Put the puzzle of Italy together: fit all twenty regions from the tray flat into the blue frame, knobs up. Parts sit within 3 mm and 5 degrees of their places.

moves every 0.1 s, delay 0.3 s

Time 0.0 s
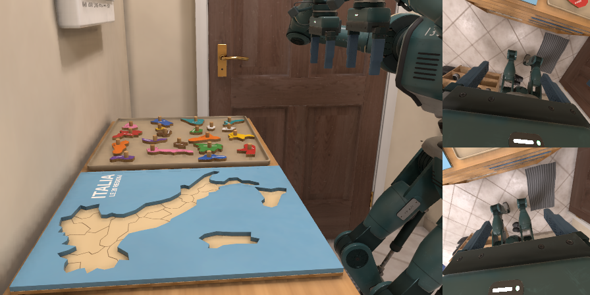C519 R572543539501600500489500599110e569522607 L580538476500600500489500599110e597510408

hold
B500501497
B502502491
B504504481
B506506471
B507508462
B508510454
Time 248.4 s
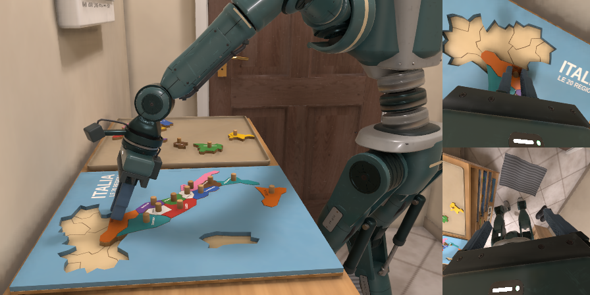C519 R593521606500600500580500559110e650499642 L455594413464593490472500596019e531494429

hold
L500498500
L500496500
L500493499
L500489500500500500504
L500487500
L500487500500500500505
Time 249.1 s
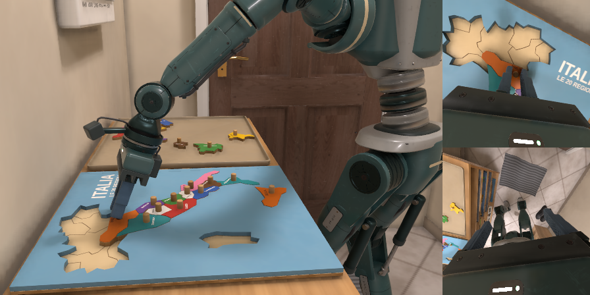C519 R593521606500600500580500559110e650499642 L455593413464593490472500596019e531494429

L500489500
L500492501
L500496500
hold
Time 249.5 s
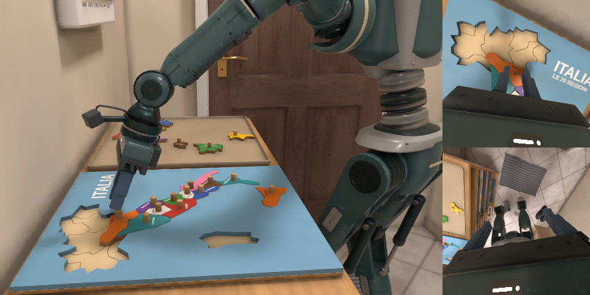C519 R593521606500600500580500559110e650499642 L455587413464593490472500596028e533491429

hold
L500500500
hold
hold
hold
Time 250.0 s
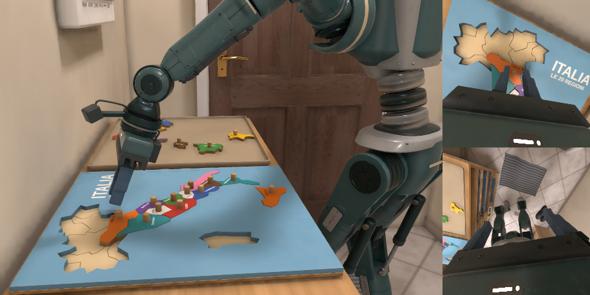C519 R593521606500600500580500559110e650499642 L455586413464593490472500596028e534490429

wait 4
L500498500
L501492501
L502485505
L507483516
L512485528
L515489536500498499500
L517493541500496498500
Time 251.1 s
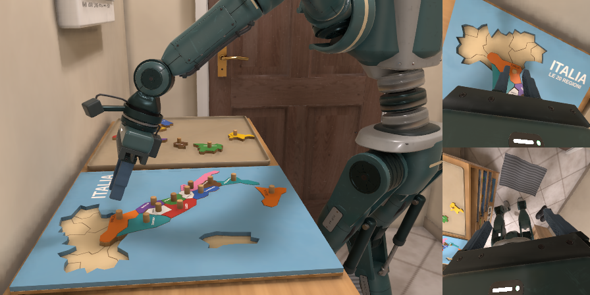C519 R593520606500600500580500559110e650499642 L455582414464593490472500596028e536485429

L519498543501494497500e491474518
L521500545502492496500e491479517
L521500545503490496500e491483516
L520500544502490496500e491488513
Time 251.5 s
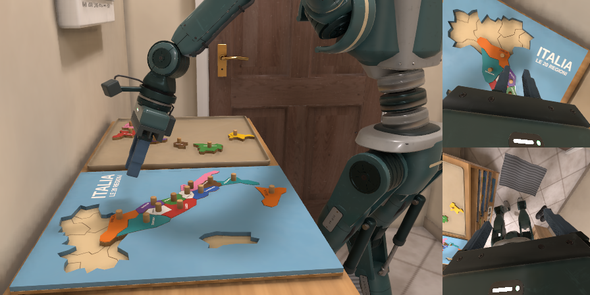C519 R593521606500600500580500559110e650499642 L462578430466593488469501595028e534473436

L520500544502490496500
L520500545503490496500
L520501545503490496500
L520502546503491496500
